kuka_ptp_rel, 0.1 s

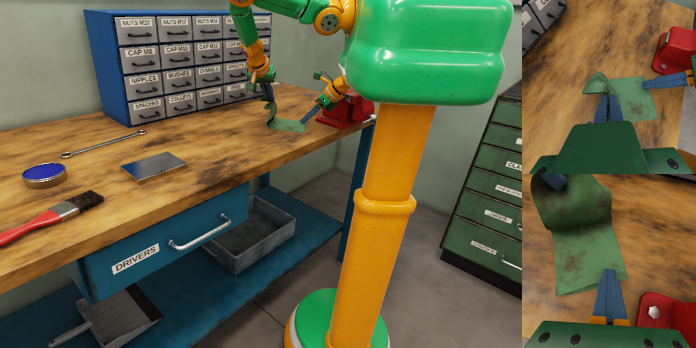R joints 43 -2 -88 84 -159 54 35, 322 174 897, 33 54 -77, 85 -52 0, 0. L joints 21 111 -69 123 136 -6 -48, 308 303 978, 53 -30 -79, -32 -94 14, 3. Torso joints 899. Camera -830 361 1293, 88 -3 -48, -1 -100 4

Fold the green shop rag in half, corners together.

R: GRIP(0.5)
L: PTP_REL {A1 1.04, A2 -1.65, A3 -0.36, A4 -3.85, A5 0.34, A6 -2.69, A7 0.11}
L: GRIP(0.0)
